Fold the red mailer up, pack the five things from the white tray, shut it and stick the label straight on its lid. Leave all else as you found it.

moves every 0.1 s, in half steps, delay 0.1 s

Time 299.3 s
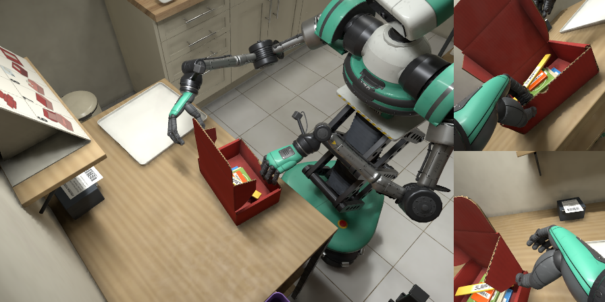C553 R469692413533570436413496450052t515513625i521579625m504579625r488579621l473582610e531692510 L528722393474596491591527532000t517461624i524446626m505449626r487451621l473452609e629709356

R494400511530508540500t501515498i500493499m500497499r500497500l499497499 L501474503t500502500i501499500m500498500r500498500l500498500
R502402488531508538500t500502500i500498500m500497500l500499500 L502446501t500502500i501498500m500498500r500497500l500497500
R513410462531508538500t500506499i500496500m500496500 L507432492502502501500t499506500i501493499m500492500r500493500l499494500
R525422441530508540500t500513497i500491499m500494499 L534448459511508504500t499513500i500487500m500486500r500487500l499483501
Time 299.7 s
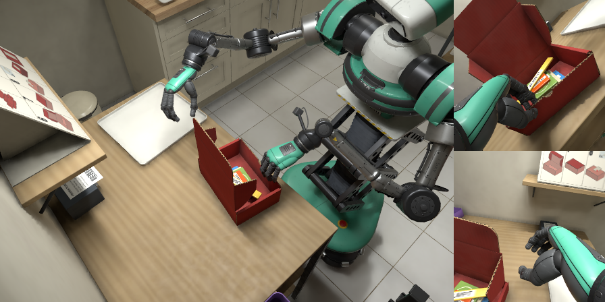C553 R467674415509587451413483453036t516524624i521573625m504575625r488575621l472577609e526683508 L528716393474596491591528532003t517464624i526444626m505447626r488449621l473450609e627708356

R535438430530510540500t499497500i500501500m500499500 L562468426520516509500t499517501i498486500m499482500r500484500l499479501e611472437
R548464417531510538500m500501500 L577478415524518510500t499518501i496484500m499482500r500482501l500481501e647454431
R557486410528508535500 L577480415526518509500t499518500i497484500m499486500r500481501l501484500
R558500408517504523500t500496501 L567482413526520509500t500518500i497482500m500484500r500479500l500484499
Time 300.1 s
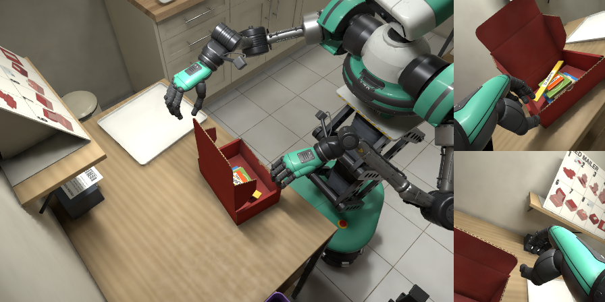C553 R474661398476594476418467453036t515522624i521573625m504573625r488575621l473576609e522671490 L541707378468594508592529526043t515483625i523425626m505425626r488428622l471426610e654698342

R556506407507502511500 L550486412525520509500t500518500i498482500m500482500r500483501l501484498
R556512407e516486425 L511498402525518509500t500511500m500485500r500485500l501488497
R554516411 L474508393526516511500t500504499
R541522432 L447514399526516511500r500496499l500496498
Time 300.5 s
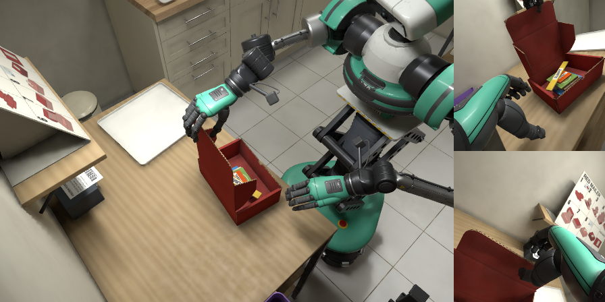C553 R485662381468593481420463453039t515520625i521574625m504574625r488575621l473576609e525669477 L548706361466590527594530518081t515502625i521406626m504407626r488408623l472407608e670684337

R527524454 L431518419526516511500
R512516479 L412520454526518511500l499494498
L398522483522516510500
L392524500514510507500
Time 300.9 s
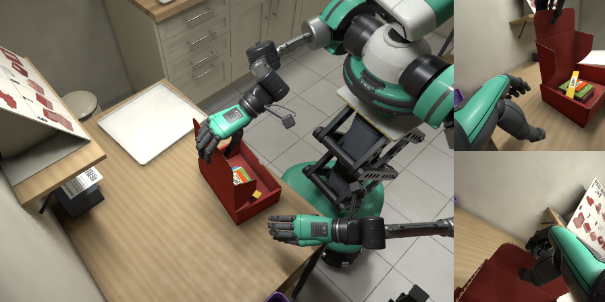C553 R492667369468593481420463453039t515520625i521574625m504574625r488575621l473576609e528669468 L533709345464579549593534513083t515502624i521405626m504404626r488404622l473407608e654694340

L399532509508504503500
L416554523
L438572538
L469564551
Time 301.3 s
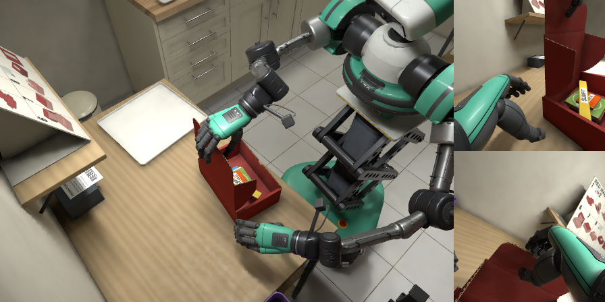C553 R492667370468593481420463453039t515520625i521574625m504574625r488575621l473576609e528669468 L512716347465574558593536510083t515502624i521404626m504404626r488404622l472404607e630699346

L495546556497500501500
L504522537
hold
hold
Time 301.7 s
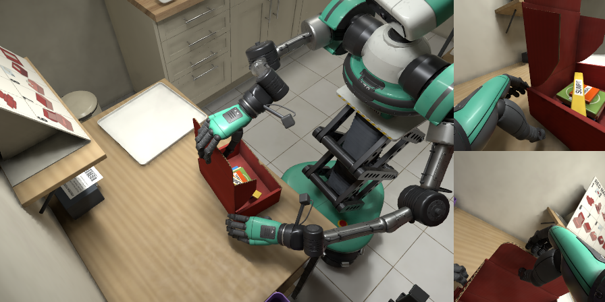C553 R492666370468593481420463453039t515520625i521574625m504574625r488575621l473576609e528669468 L508726357464574557592537510083t515502624i521404626m504404626r488404622l472404607e629704351

hold
R505500504t500504500i500498501m500497501r500497500l500498500
R511500506t500506500i500496501m500496501r500495500l500496500
R511498506499500502500i500495500m500495500l500496500
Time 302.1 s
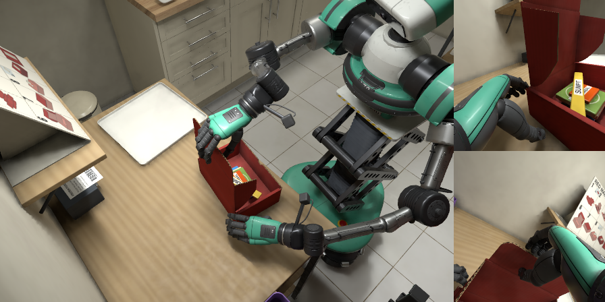C553 R492667370468593481420463453036t515522625i521573626m504572626r488573621l473575609e528669469 L508727357464574557592537510083t515502624i521404626m504404626r488404622l472404607e629704351

R507498505t500505500i500493500m500494500r500496500l500496500
Rt500505500i500493500m500494500r500496500l500496500
Rt500505500i500494500m500495500r500496500l500495500
Rt500505500i500493500m500494500r500496500l500495500
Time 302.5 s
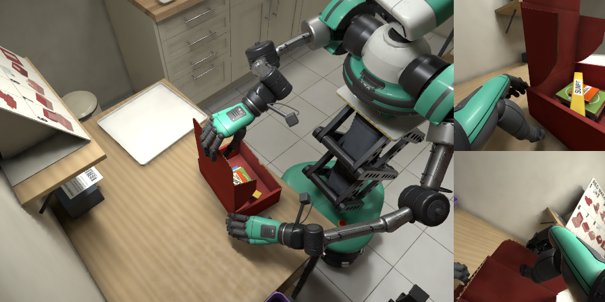C553 R494667371467592480421462453024t515528625i521566626m504566626r488568621l473570609e527670469 L508727357464574557592537510083t515502624i521404626m504404626r488404622l472404607e629704351

Rt500504500i500494500m500494500r500496500l500495500
R502498501500502500500t500505500i500493500m500494500r500496500l500495500
Rt500505500i500493500m500494500r500496500l500495500
R500498500500500500500t500505500i500493500m500494500r500496500l500495500
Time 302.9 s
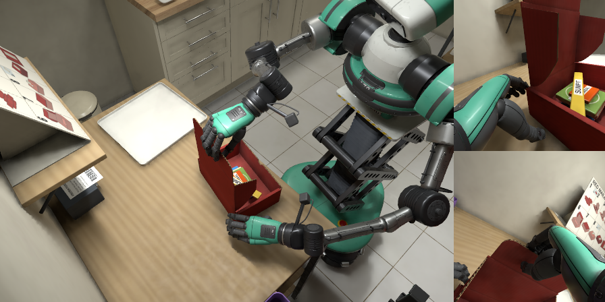C553 R494666371467592481420462453009t515534625i521557626m504558626r488562621l473563609e528670469 L508727357464574557592537510083t515502624i521404626m504404626r488404622l472404607e629704351

R502500501499500502500t500505499i500494499m500494499r500496500l500495500
R512502508493500513500t500501500i500496499m500499500r500495500l500494500
R524508517487500525500t501513495i499492496m500498498r500490500l500490500
R531514519483500530500t503525490i499488495m501495497r500489500l500496499
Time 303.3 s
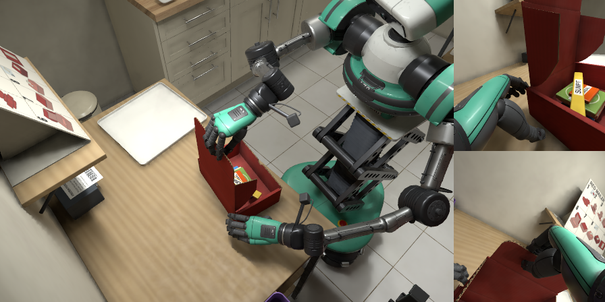C553 R495666371464591479422458454002t515536625i521552626m504553625r488558621l473558610e527671470 L508727357464574557592537510083t515502624i521404626m504404626r488404622l472404607e629704351

R529518519483500530500t504532485i498485493m501493496l501496499e496532543
R526524517484502528500r501495498l502495498e497530539
R522532516482502528500t504529486r501493496l502495498
R519540513482502528500i502484493
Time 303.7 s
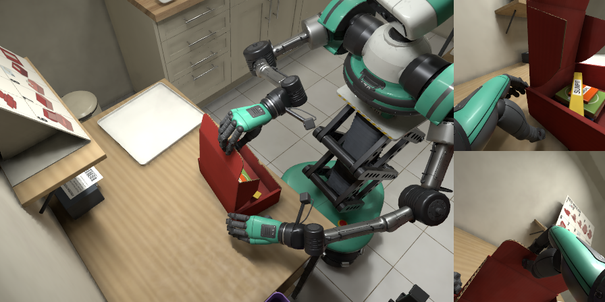C553 R501668375445577468434436460000t515539624i517551625m504552624r487552623l472556610e526678479 L508726357464574557592537510083t515502624i521404626m504404626r488404622l472404607e629704351

R513546511484502528500 Li500501500
R510554508484502528500t504527487r502493497l500497499
R505558504484502528500
R503556499484500528500e510530519
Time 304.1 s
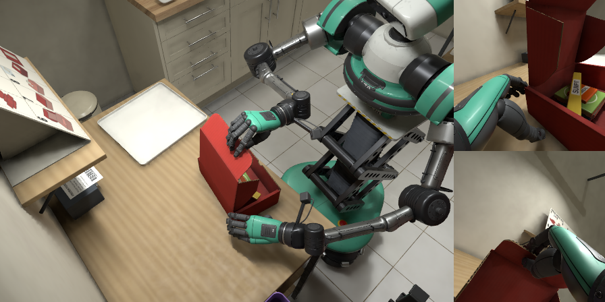C553 R505673378429558459450418471000t517540623i528551626m505552625r487552622l474553609e527685486 L508726358464574557592537510083t515502624i521404625m504404626r488404622l472404607e629704351

R501552498484500526500i492485493r501495498e511524512
R499544497490500518500
R498536495497500509500
R496530494
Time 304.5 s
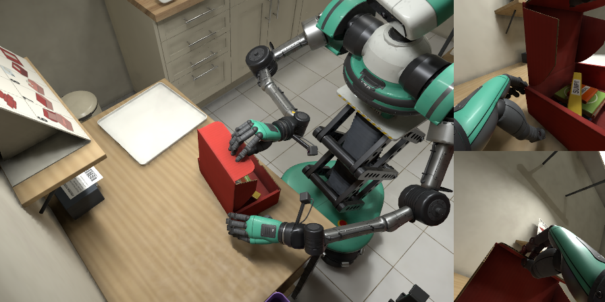C553 R506679378420536453468407482000t517539624i528552626m505553625r488552623l472553609e529690489 L508726357464574557592537510083t515502624i521404625m504404626r488404622l472404607e629704351

Ri491483492r500495498 Li500501500
hold
hold
R495522496499500504500m500491496r501493497
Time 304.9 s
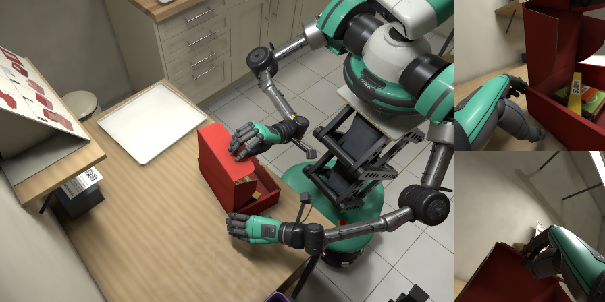C553 R506680378418533452472406483000t516540623i525553626m504554625r487553623l472553609e530691489 L508726357464574557592537510083t515502624i521404625m504404626r488404622l472404607e629704351

R495524496493500514500 Li501501500
R493524495490500518500
R495520496490500518500
R494516498490500516500
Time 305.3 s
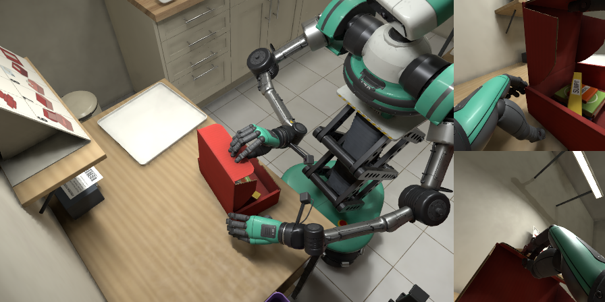C553 R505681378415519450484402490000t516540623i525553626m504554625r486552623l472553609e531693488 L508726357464574557592537510083t515502624i522404625m504404626r488404622l472404607e629704351

R496514499494500511500 Li500501500
Ri495484493m501493497
R496510499500500500500 Li499500500
hold
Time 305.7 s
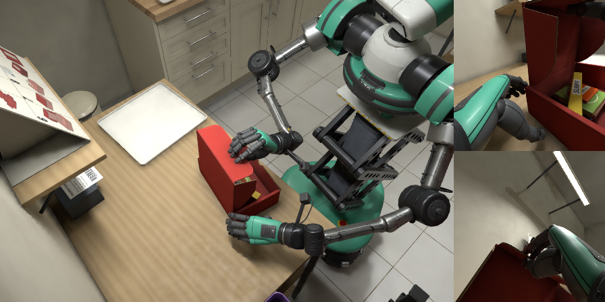C553 R505682378414510449492400495000t516540623i524553626m504553625r486552623l472553609e531693488 L508726357464574557592537510082t515502624i522405625m504404626r488404622l472404607e629704351

hold
Rt502521491i497487494m500494497r501495498 L494502498
R498506499502502494500t501507497i499495498m500498499r500498499 L489504496
R501500503509502482500t500499500i501500500m500501500r500501500e497494503 L486506497
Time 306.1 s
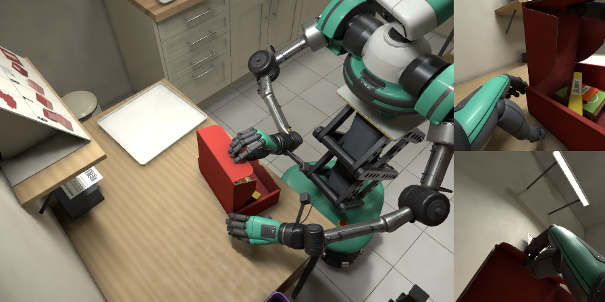C553 R505682378414509449493400495000t515540623i522553626m504553625r486552623l472553609e531693487 L508727357464574557592537510083t515502624i521405625m504404626r488404622l472404607e628704351

R504494506515502469500t500499500i501501500m500501500r500501500l500502500 L488504498
R506490506518502466500t500499500i501502500m500502500r500502500l500503500 L488502498
R508486507520502467500t500498500i500502500m500502500r500502500l500503500 L490502499
R506472506519502471500t500494500i500508500m500505500r501503499l500506500e491482497
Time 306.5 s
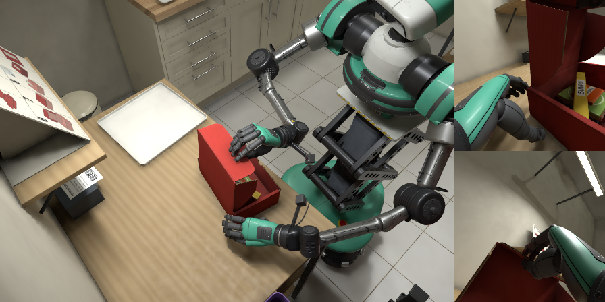C553 R507681379418532453472405484004t515537624i523557626m504556625r486556623l473555609e530692489 L505728356465574557592537510083t515502624i521405625m504404626r488404622l472404607e625704352

R505458504516500474500t500489500i500512499m500512500r501513499l499509500e486474491
R503446499519496471500t500485501i498515498m501513500r500522499l499514501e486468486 L498500499
R499442496523492466500t500482501i498516499m500517500r502520498l499516501e485460482
R498440495524490462500t500482500i499516500m500517500r501516499l500520501e485454478
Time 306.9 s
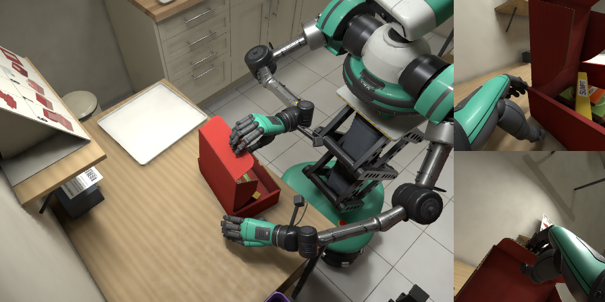C553 R508674379426552458455415473026t515527624i523568625m504567625r487569622l472565609e528687487 L504728356465574557593537510083t515502624i521405625m504404626r488404622l472404607e624704352

R494446494526490462500r501509500l500513500e487452470
R483450488526490462500l501508499e492450463
R473454480526490462500r500501500l501504499e496446458
R465464473526490462500
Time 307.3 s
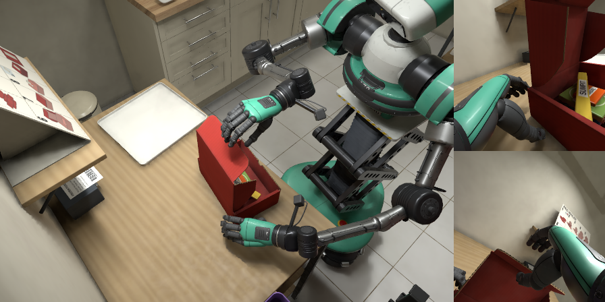C553 R506663378447578466437437455059t515510624i521584625m504584625r488585622l472584610e525677481 L504728356465574557592537510083t515502624i521405625m504404626r488404622l472404607e624704352

R461476467524490462500l500502500
R460496458524490462500
R463516453523490466500
R477522464517494476500
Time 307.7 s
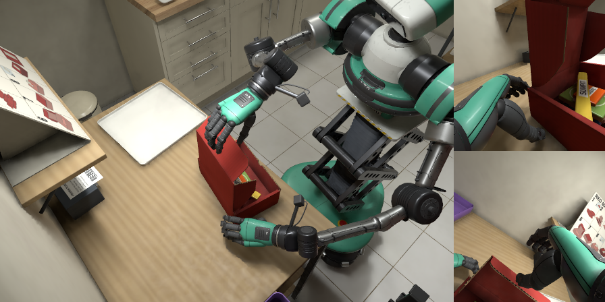C553 R498659370477596483427471438060t515509624i521584625m504584625r488585621l472587609e528663465 L504728356464574557592537510083t515502624i521405625m504404626r488404622l472404607e624704352

R488516481509498486500 L502500501
R494508494504500495500
hold
hold
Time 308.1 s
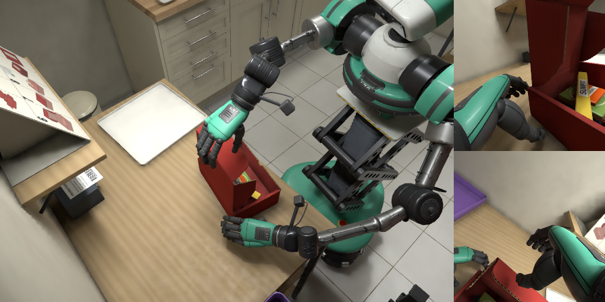C553 R496662366487599489426483435060t515509624i521584625m504584625r488585621l472587609e530660461 L504728356465574557592537510083t515502624i521405625m504404626r488404622l472404607e624704352

hold
R504510501
R508520503 L504500501
R509524505
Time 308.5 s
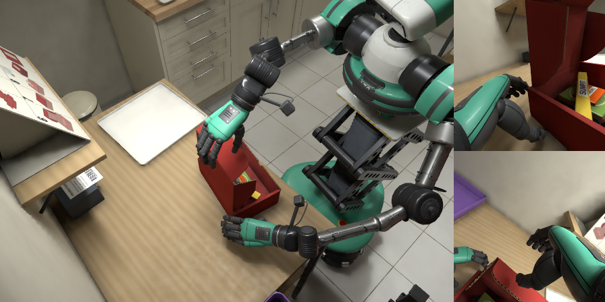C553 R496662366486598489426482435060t515509624i521584625m504584625r488585621l472587609e530661462 L504728356465574557592537510083t515502624i521405625m504404626r488404622l472404607e625704352

R510524508 L503498503
R523522514 L503498503
R537520521 L505500504
R542520525 L506500502
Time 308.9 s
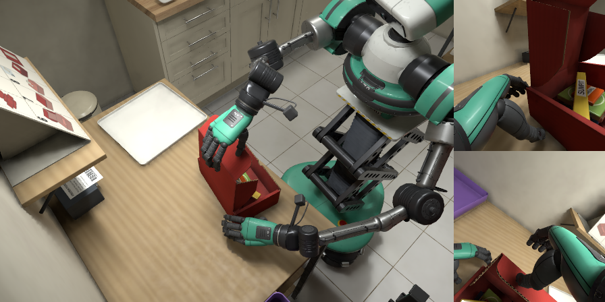C553 R499668368486598489426482435060t515509624i521584625m504584625r488585621l472587609e529666465 L505728357464574557592537510083t515502624i521405625m504404626r488404622l472404607e625704352

R545522524e493522525 L504500501
R543526523t499499501 L502498501
R541528523
R539530522
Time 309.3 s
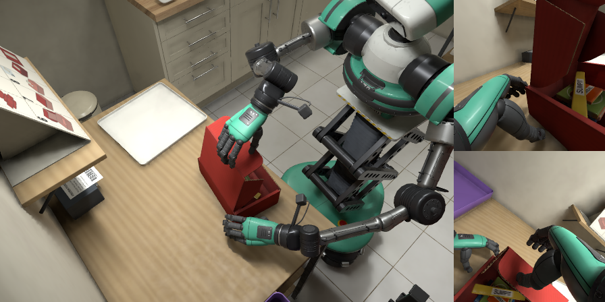C553 R508672373486598488426482435059t515511624i521584625m504584625r488585621l472587609e528671470 L506728357464574557592537510083t515502624i521405625m504404626r488404622l472404607e626704352

R539532522t500498500
R535536521t500497500
R534538518t500499500
R530546517i499500500
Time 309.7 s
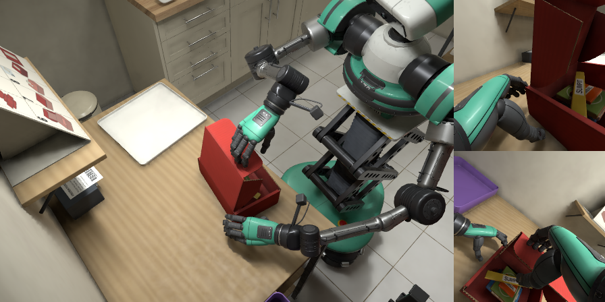C553 R517679378486598488426482435060t514509625i521584625m504584625r488585621l472587609e528677474 L506728357464574557592537510083t515502624i521405625m504404626r488404622l472404607e626704352

R526550516
R516542510 L498502499
R507532505i500502500m500502501
Rm500503502
